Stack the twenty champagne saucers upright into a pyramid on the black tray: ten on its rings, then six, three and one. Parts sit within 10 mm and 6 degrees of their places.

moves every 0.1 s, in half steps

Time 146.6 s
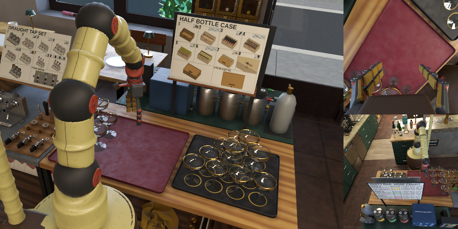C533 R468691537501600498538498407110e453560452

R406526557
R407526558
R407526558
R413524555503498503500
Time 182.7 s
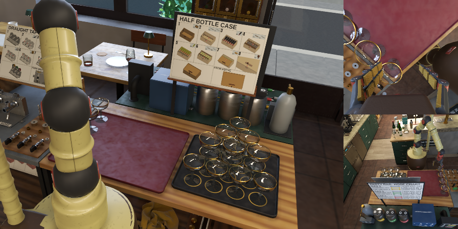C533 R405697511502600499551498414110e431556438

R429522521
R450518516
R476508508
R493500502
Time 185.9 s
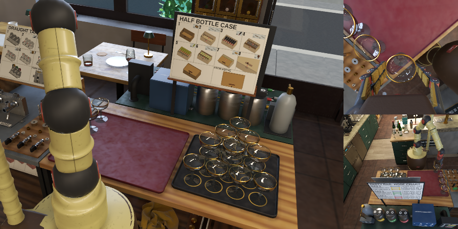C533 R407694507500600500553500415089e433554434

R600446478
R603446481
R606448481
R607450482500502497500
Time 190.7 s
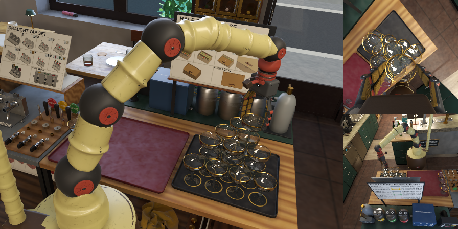C533 R588651482499600500552500415089e498562433

hold
hold
hold
hold
hold
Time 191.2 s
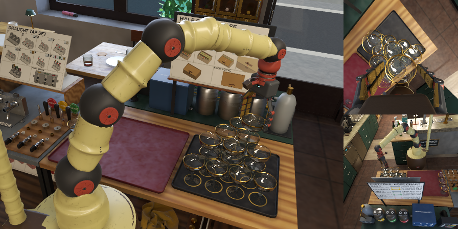C533 R589651482499600500552500415100e498562433

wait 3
R494496497
hold
R494494497
hold
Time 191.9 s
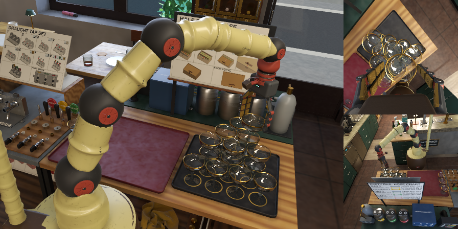C533 R588651482499600500552500415100e497562432

hold
hold
R483478492
R464460486500502500510
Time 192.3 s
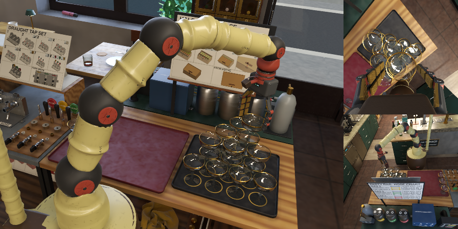C533 R586649482499600500552500415100e496561432

R443452488
R428462495500502500500
R415476506
R408488513499502501500
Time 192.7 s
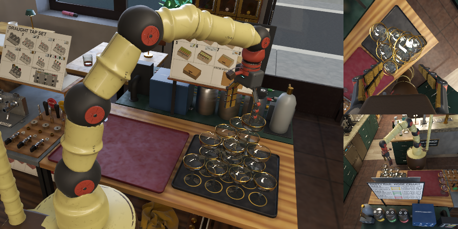C533 R571642481500600500551500414110e484554427

R402500520
R397508525
R393518529
R392524530
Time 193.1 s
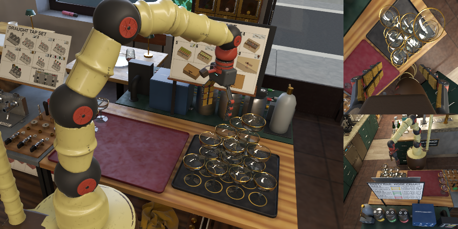C533 R552645486500600499550499414110e471550424

R393528532
R395530533
R395532536
R397532537
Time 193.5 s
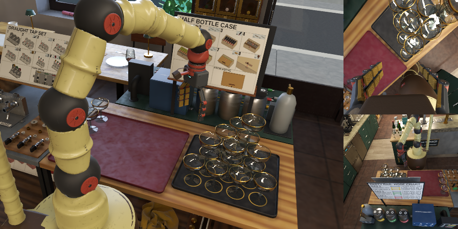C533 R527653494500600499550499414110e461548422

R395534536501498501500
R396534534
R398534536
R398536536
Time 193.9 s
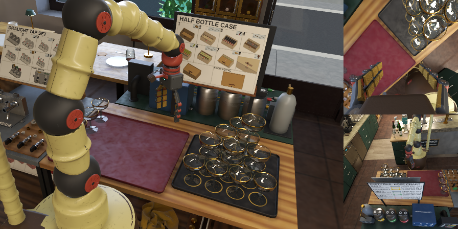C533 R508660501501600499551499414110e455548421

R398536539
R398536539
R399536537503498503500
R398536536
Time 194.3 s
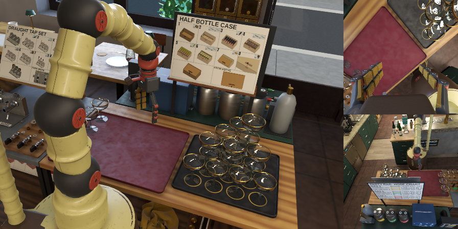C533 R486668509501600499551498414110e452549423

R399536537
R399536537500498503500
R399536537
R399536537
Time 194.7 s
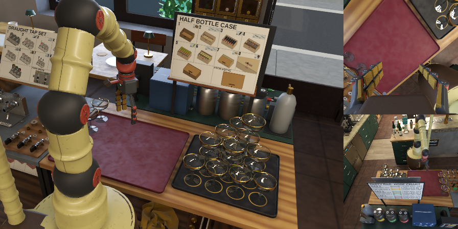C533 R462677518501600498552498415110e448551430

R401536539
R399538537503498503500
R399536537
R401536536
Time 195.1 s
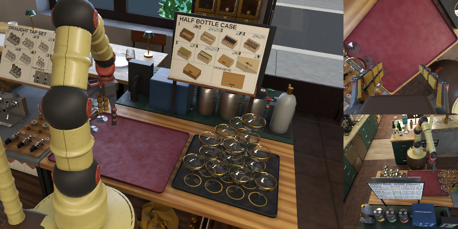C533 R440686525501600499553498415110e443554439

R402536537
R401536539
R402536537501498501500
R406534536
